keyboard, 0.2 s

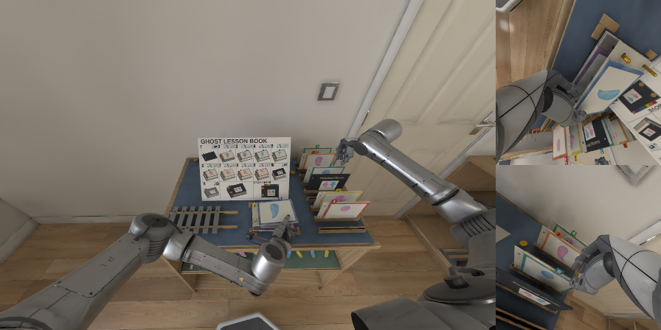R 435 493 592, 0 100 0, -2 0 100, 18, tips 16 33 134, 25 68 136, 6 68 135, -11 68 132. L 158 607 347, 48 -4 88, -15 -99 4, 10, tips 16 -38 134, 25 -64 136, 7 -64 136, -11 -46 60. Base. Head -12 41. Camera 1469, 0 67 75, 100 0 0

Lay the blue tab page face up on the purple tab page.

L> d1 s7 x1
